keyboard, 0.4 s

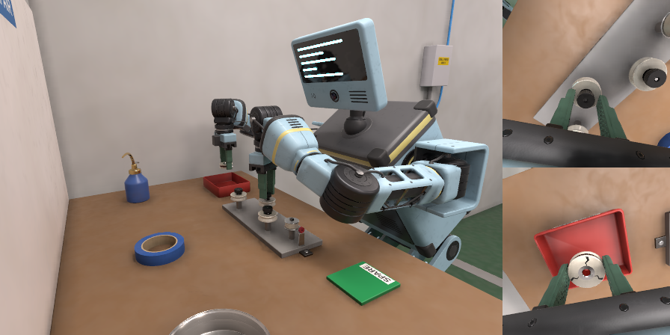R -101 276 1088, 0 100 -1, 42 -1 -91, 48. L 38 290 810, 0 100 -1, -55 -1 -84, 33. Base. Camera 1223, -1 26 97, 100 3 0

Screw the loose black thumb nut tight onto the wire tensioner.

R> x5 L> x6
